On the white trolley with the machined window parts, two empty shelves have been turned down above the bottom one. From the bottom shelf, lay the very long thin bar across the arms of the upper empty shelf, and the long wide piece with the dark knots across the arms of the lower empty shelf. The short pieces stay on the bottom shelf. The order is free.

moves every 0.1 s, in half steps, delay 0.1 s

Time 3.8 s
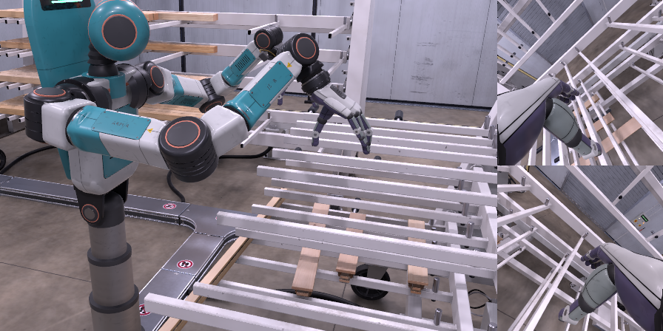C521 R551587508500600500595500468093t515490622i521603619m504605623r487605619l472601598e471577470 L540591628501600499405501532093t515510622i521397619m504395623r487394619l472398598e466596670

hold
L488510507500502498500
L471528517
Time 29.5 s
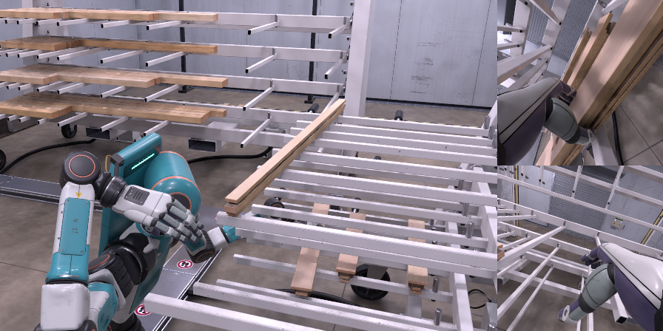C521 R463623473542587526586471457093t515490622i521603619m504605623r487605619l472602598e422648416 L567743677536589528409526533060t516484623i521405621m504413623r487410620l472410604e457734649

hold
Li500525502r500506500
hold
L489498503
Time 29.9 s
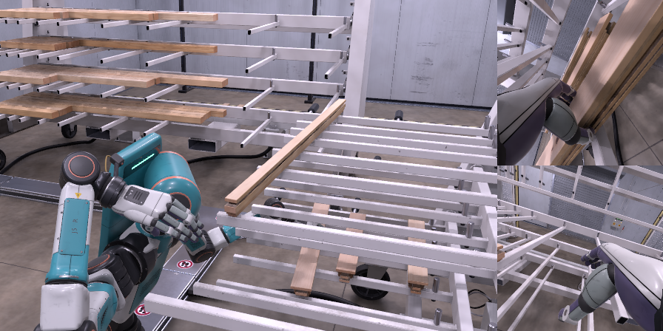C521 R463623473543586526585471457093t515490622i521603619m504605623r487605619l472602598e422648416 L567743677536589528409526533060t516484623i521404621m504413623r487411620l472411604e457734649

L478490507499502498500
R498500500 L464484512499502496500
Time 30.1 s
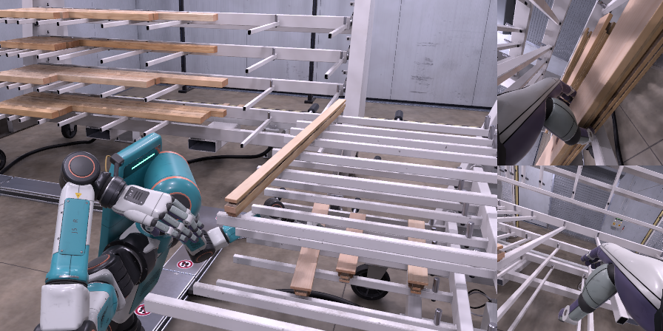C521 R463623473543586526585471457093t515490622i521603619m504605623r487605619l472602598e422648416 L566743677535589528409526533060t516484623i521404621m504413623r487412620l472411604e456734649

L452482517500502494500
L438480524500502492500
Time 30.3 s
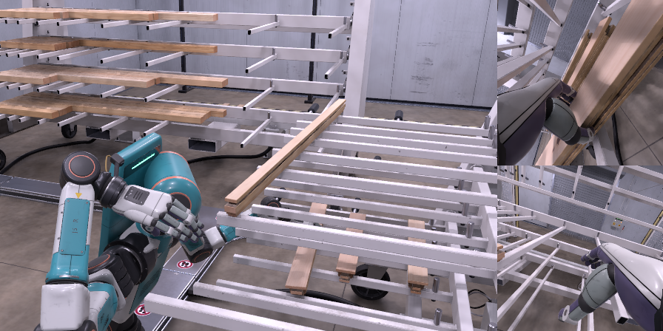C521 R463623473543587526585471457093t515490622i521603619m504605623r487605619l472602598e422648416 L563741678536589527410527534059t516484623i521406622m504414623r487413620l472411604e453734649

L427472529500504492500t501463487i499522501m500508499r500502500
L421468528500504494500m500507499r500499500
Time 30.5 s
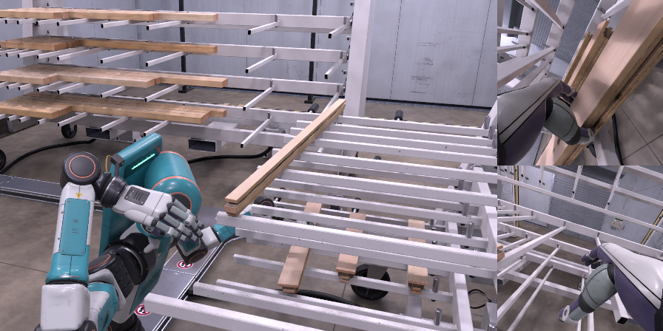C521 R463623474543587526585471457093t515490622i521603619m504605623r487605619l472602598e422648416 L556741680539588527411529534058t517484623i521407622m504414623r487413620l472411604e448735648

L420468525499502496500e449504491
L420470525r500501500
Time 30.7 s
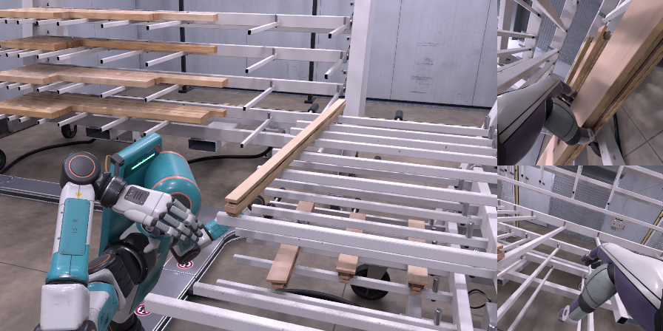C521 R463623474543587526585471457093t515490622i521603619m504605623r487605619l472602598e422648416 L548738684541587526412531535058t517485623i521408622m504414623r487413620l472411604e441734648

L419472527501498502500i499519501r501505500
L417474527503498505500
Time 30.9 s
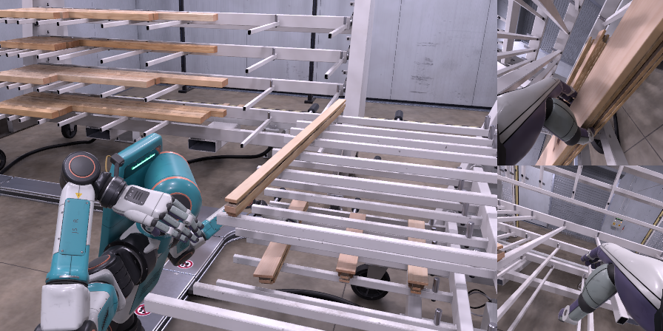C521 R463623473543587526585471457093t515490622i521603619m504605623r487605619l472602598e422648416 L539736686542587525412532535058t516484623i521408622m504414623r487412620l472411604e436735647

L418476525502496507500
L420476521502496509500r500502500
